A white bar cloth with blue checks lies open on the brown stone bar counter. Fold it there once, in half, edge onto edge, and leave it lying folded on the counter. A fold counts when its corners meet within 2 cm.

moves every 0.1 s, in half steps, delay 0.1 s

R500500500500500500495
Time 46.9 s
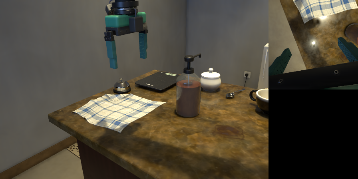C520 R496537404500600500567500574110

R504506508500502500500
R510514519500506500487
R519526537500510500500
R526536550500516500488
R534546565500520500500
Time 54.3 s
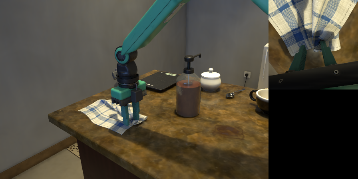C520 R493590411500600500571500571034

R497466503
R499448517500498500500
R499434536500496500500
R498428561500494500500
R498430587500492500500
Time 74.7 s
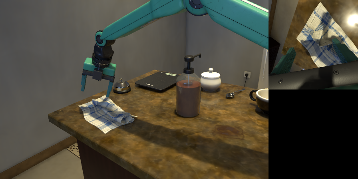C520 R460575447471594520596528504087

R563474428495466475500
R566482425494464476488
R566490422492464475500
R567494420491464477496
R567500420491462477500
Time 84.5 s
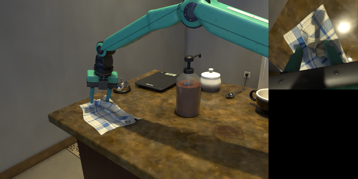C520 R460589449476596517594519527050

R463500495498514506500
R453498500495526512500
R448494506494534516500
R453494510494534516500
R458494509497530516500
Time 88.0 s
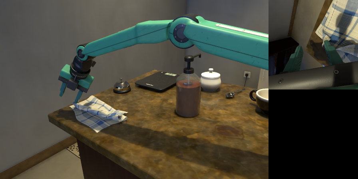C520 R432579445451583528586551500054

R553468487506470471500
R558474486503470471500
R563484485503470471500
R561492483502470473504
R555500484501472477500
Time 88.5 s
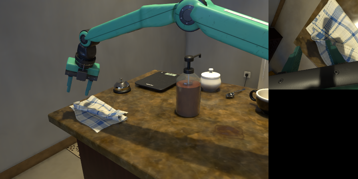C520 R445573442465591521592530523060

R544502485500478482500
R527502489500486487500
R514502493
R505500497500496497500
hold
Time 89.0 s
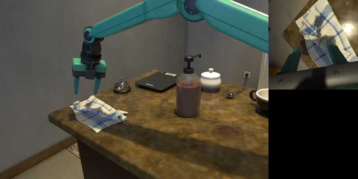C520 R451574440471594518592522533060

R500500500500500500500
hold
R507500498500494497503
R519500493501484490500
R532500487499474483506
R540500484500468479500
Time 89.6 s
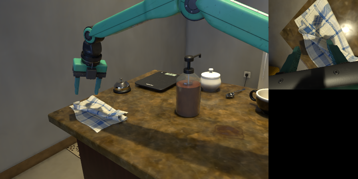C520 R453574439473595516590519538066

R544502482498464477504
R545504480498462477500
R545506480495462478503
R544508482495462478500
R544510482494462479504
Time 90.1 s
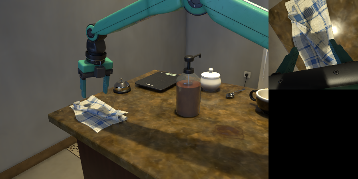C520 R462574436485598509579506561073

R542512481494460479500
R542514481493462481503
R538516483491464482500
R530514486492472485500
R518510491
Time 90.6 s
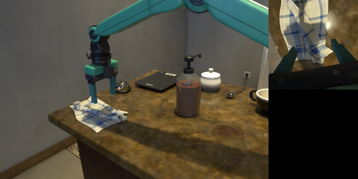C520 R470577432496600503562501579080

R508504496498492496500
R503502500
hold
hold
R491500514503500503480
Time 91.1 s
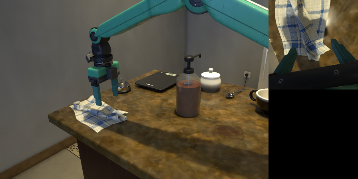C520 R472578431500600500556500583080

R481502526503500505460
R471508541507500511460
R463516550508500512460
R461526553510500513466
R462538552510500513500
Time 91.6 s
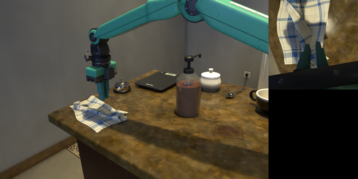C520 R467580438494600504556500583003

R468546541508500512500
R476548532
R486544520
R493538512
R496528505
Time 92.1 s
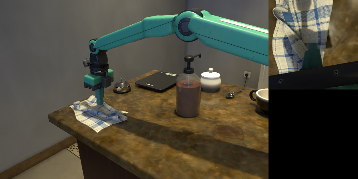C520 R462589445488599508556500583000

R499518502
R510510498
R522506492
R540500487
R554500480
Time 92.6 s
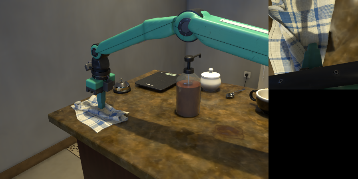C520 R464592445488599508556500583000

R562500476
R566500474
R566500474498500499500
R563500478
R552500481
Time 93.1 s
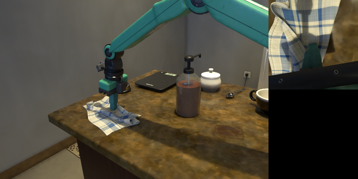C520 R478592440488599508556499583000

R540498487
R525488489498500499500
R514474493498500496514
R512456489495498493500
R516444484494498492538
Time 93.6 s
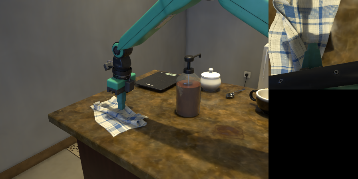C520 R483589438490599508556499583004

R527438471494496492500
R539442460493496489522
R546456452493496489500
R547472453492498491503
R543490458494498492500
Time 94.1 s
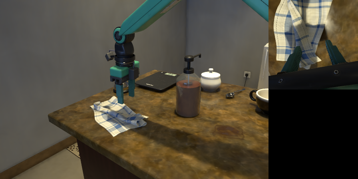C520 R490578431496600503554500584060

R534502466495498493500
R521506478
hold
hold
hold
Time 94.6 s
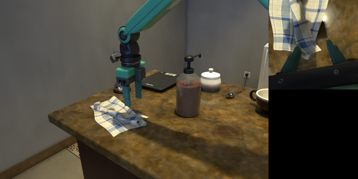C520 R496578425500600500553500585060

hold
R507506488500494500509
R515514473500488500520
R522524458500482500500
R524536452500478500500
R522546456498482499500
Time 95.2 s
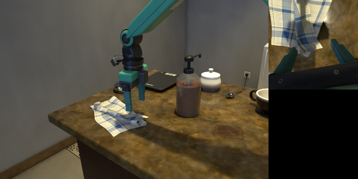C520 R499582420500600500545500589080

R516550466
R510548479
R502540488
R493526489500502500500
R486512486500504500500
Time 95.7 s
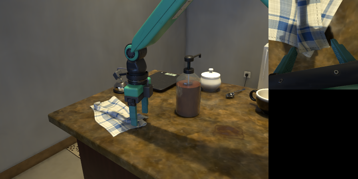C520 R500590415500600500541500591080

R477500484500506500500
R474494481500510500500
R470494480500512500500
R465498476500516500500
R462502473500520500500
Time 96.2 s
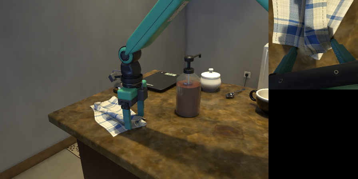C520 R495590411500600500547500588080

R461504472500522500500
R458502472500522500500
R461502475500522500500
R471502481
hold
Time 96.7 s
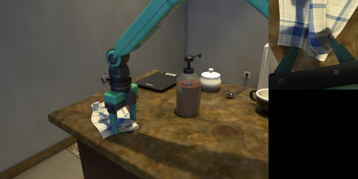C520 R487591405500600500560500580080

hold
R498500499500502500500
hold
hold
hold
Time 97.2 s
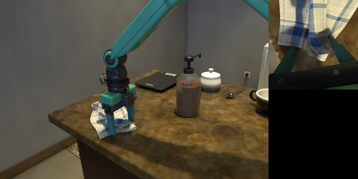C520 R486591405500600500562500579080

R505500507500500500487
R510498513500500500475
R516498519
R522498521500498500500
R532500521500494500497
R540500523502488501500
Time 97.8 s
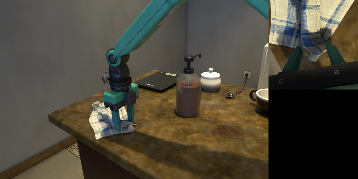C520 R489591408500600500561500579052

R549500526500482500500
R555500528500480500500
R555500528500480500500
R550498524500482500510
R535486514
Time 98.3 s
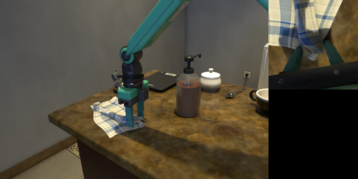C520 R499591413500600500551500586052

R519470508500498500500
R506456502500510500496
R497444503500518500493
R493442505500522500500
R489446507500522500500
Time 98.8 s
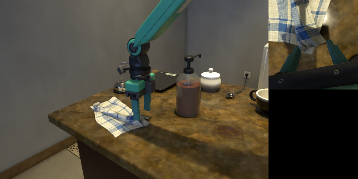C520 R502583415500600500553500585055

R493464505
hold
hold
hold
hold
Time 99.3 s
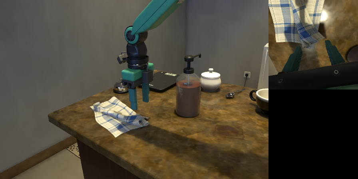C520 R501577416500600500560500580055

hold
R500500500
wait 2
R494506492500498500491
R490514484500494500476
R489532483500490500500
R493546486500488500490
R495552493500490500500
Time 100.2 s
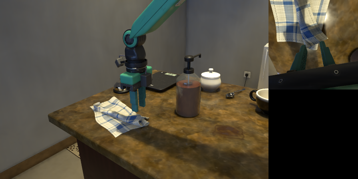C520 R500581413500600500556500583030

R498552496500492500500
R498542499
R500534500500498500491
hold
R502510504500500500490
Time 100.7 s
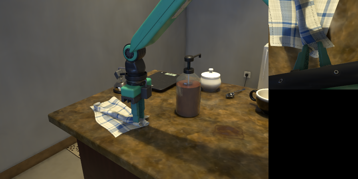C520 R500590413500600500553500585021

R502502504
R503500505500500500495
R503500505500500500495
R503500505
hold
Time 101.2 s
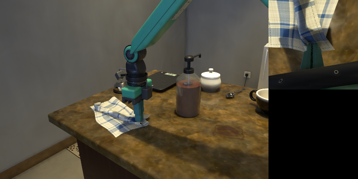C520 R500590414500600500553500585002

hold
R500498500
hold
R500490500
R498480499
R495466496
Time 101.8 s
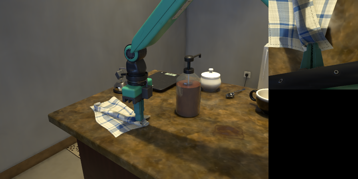C520 R500589414500600500553500585002

R491456495
R490450494500500500495
R490450494
R492464494
hold
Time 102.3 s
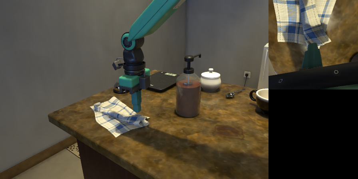C520 R498580413500600500553500585000

R498494499
hold
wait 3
R506502505500514500516
R514502512500528500530
R518502515500540500500
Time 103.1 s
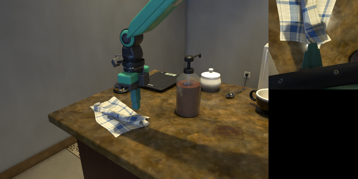C520 R499579413500600500556500583004

R520504517500544500530
R518508515500544500500
R518510515500544500512
R517514514500544500500
R515516513500544500500
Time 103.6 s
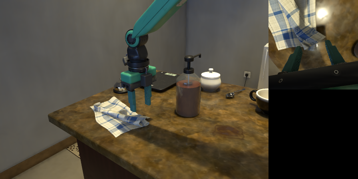C520 R502580416500600500579500561057

R512520510500544500500
R509524508500542500500
R506536505500530500500
R505546504500518500500
R503546503
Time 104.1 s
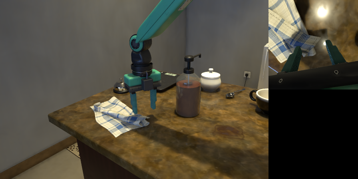C520 R505585418500600500593500536057

R502538501
R502524501
hold
R500504500
hold
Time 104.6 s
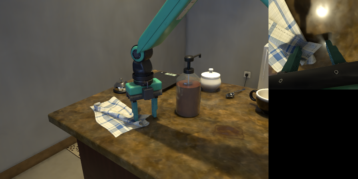C520 R505592419500600500594500534057

hold
R496500499500500500492
R493500496500500500484
R490500497
R490500497500500500490
R488500495500500500490
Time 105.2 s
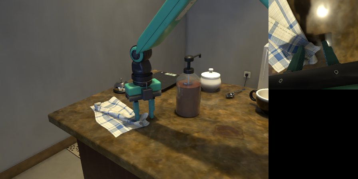C520 R504592418500600500594500534041

R488500495500500500494
R490500497
R491498498
hold
hold
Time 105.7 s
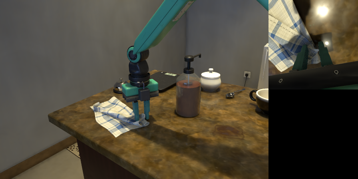C520 R502591417500600500594500534025

hold
R502496501500500500503
R504492501500500500490
R504490501500500500490
R503490500500500500482
R500492500
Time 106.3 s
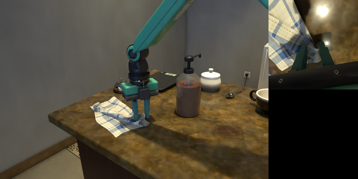C520 R502590418500600500594500534015

R497494500500500500489
R496496499
R493498496
R494498498
hold
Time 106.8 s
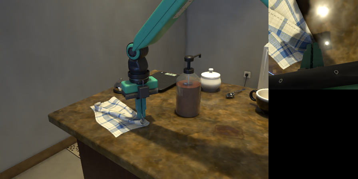C520 R501589417500600500594500534002

hold
hold
R498492499
R497484497500498500500
R491472492500492500500
R488468487500484500500
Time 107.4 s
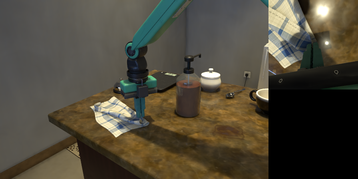C520 R501587417500600500594500535002

R480464480500474500500
R477466478500468500500
R480476483500474500500
R489488491
hold
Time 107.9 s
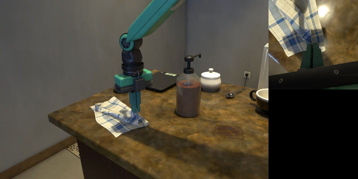C520 R497581414500600500587500550002

hold
hold
hold
R500498497500498500500
R496488492500486500500
R492476485500472500500
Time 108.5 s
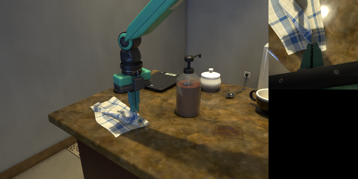C520 R496580413500600500585500553002

R487470478500462500500
R482470472500456500500
R479476466500454500500
R477482462500452500500
R473492464500452500500
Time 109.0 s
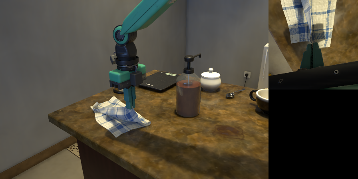C520 R493575407500600500564500576002

R469502466500452500500
R469516471500454500500
R471526476500454500500
R476536479500454500500
R479540485500454500500
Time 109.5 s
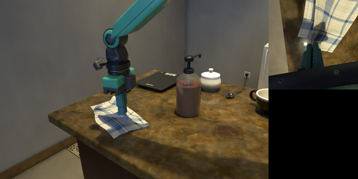C520 R487578401500600500535500594002

R482546487500458500500
R483546489500464500500
R488544490500476500500
R489538491
R494526495
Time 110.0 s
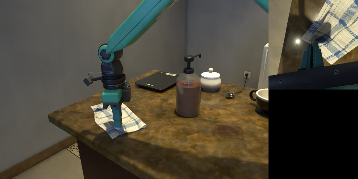C520 R484587398500600500512500599002

hold
hold
hold
hold
R497506497500512500500
R493510496500522500500
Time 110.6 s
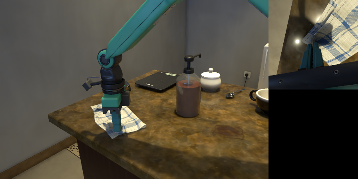C520 R483589398500600500514500599002

R491512495500530500500
R491512495500528500514
R494508492500520500500
R494506485500510500530
R494504479500504500500
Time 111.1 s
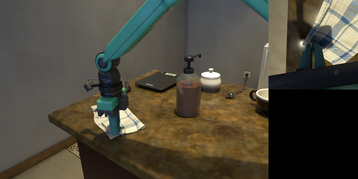C520 R481591396500600500530500595029

R494500479500502500514
R493500481
R494500485
R496500489
hold
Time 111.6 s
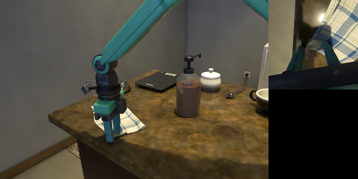C520 R480591393500600500531500595043

hold
hold
R499484504
R496466507500502500500
R493452518502512501500
R488450527500526503500
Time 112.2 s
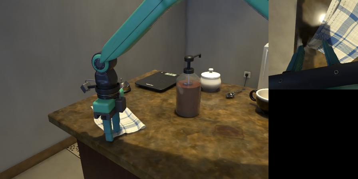C520 R480588393500600500532500595043

R485454537500538503500
R481462544500544503500
R479468550499548502500
R479474553499548502500
R478480554500548503500
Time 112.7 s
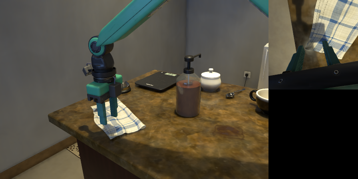C520 R476579401499600501557500582043

R478484554500548503503
R476488556500548503500
R476490556500548503500
R476494556500548503500
R476496556500548503500
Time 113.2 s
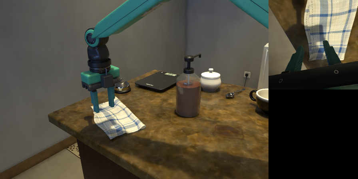C520 R472576412497600501580501560046

R475498558500548503500
R477500559500548503500
R475502558500548503500
R476504556500548503503
R476508556499548504500
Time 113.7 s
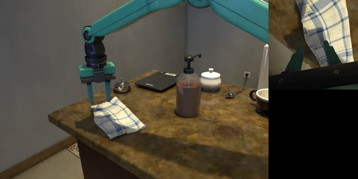C520 R466576424496600502596503528046

R478512554499548504500
R479518550499546504500
R484520544500542503500
R488516529500528503500
hold
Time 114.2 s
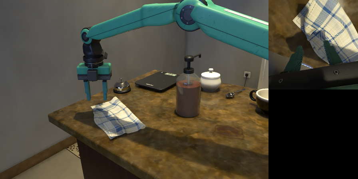C520 R462579436495600503600505492049

hold
hold
hold
R496510502500510503500
R492518506500522506500
